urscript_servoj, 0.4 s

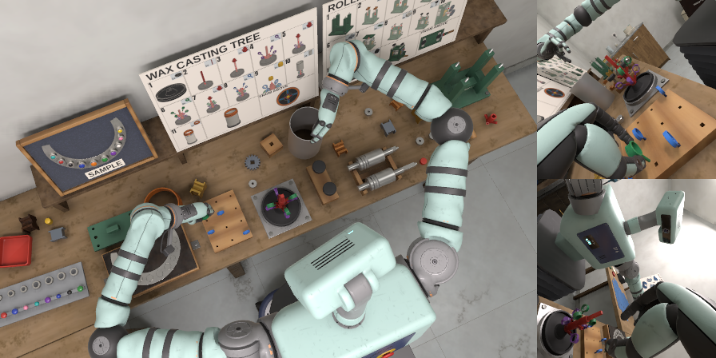R joints 110 62 -86 74 -48 115 32, 500 -123 234, -14 48 -87, -74 53 42, 17, tips 13 19 104, 13 60 106, 5 37 62. L joints 50 80 -33 113 139 -71 -32, 456 213 63, 0 -17 -99, -8 98 -17, 9, tips 13 -23 104, 13 -53 105, 6 -36 60. Torso joints 157. Base. Camera 139 158 1337, 26 -11 -96, -40 -92 0
servoj([1.9229, 1.0810, -1.4937, 1.2873, -0.8452, 2.0085, 0.5657]) # right
rq_move(200) # right
set_thumb([0.013, 0.019, 0.104]) # right
set_index([0.013, 0.060, 0.106]) # right
set_middle([0.005, 0.037, 0.062]) # right
servoj([0.8704, 1.3945, -0.5846, 1.9768, 2.4230, -1.2309, -0.5515]) # left
rq_move(227) # left
set_thumb([0.013, -0.023, 0.104]) # left
set_index([0.013, -0.053, 0.105]) # left
set_middle([0.006, -0.036, 0.060]) # left
set_torso([0.157])
set_base([0.000, 0.000, 0.0000])

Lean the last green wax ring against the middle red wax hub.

servoj([1.9223, 1.0795, -1.4942, 1.2842, -0.8463, 2.0106, 0.5634]) # right
rq_move(199) # right
set_middle([0.005, 0.037, 0.063]) # right
servoj([1.3672, 1.3103, -0.8816, 2.1199, 2.0288, -1.3297, 0.4807]) # left
rq_move(239) # left
set_thumb([0.013, -0.026, 0.104]) # left
set_index([0.013, -0.052, 0.105]) # left
set_middle([0.005, -0.036, 0.060]) # left
set_base([0.000, 0.000, -0.0002])
